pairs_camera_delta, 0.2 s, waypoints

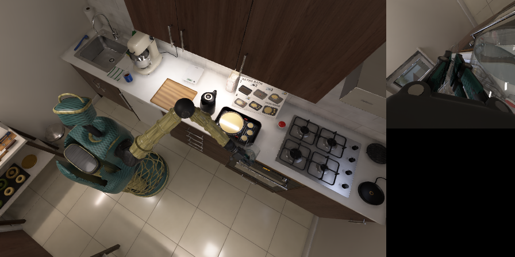R 425 257 1362, 76 63 17, 29 -56 78, 9. Base. Camera 1544, -3 -40 -92

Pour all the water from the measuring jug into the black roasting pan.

position x=-1 y=-12 z=+2 rotation rx=-4.4 ry=-1.2 rz=+0.7 grip=-9 | base forward=+0 left=+0 turn_left=+0.0
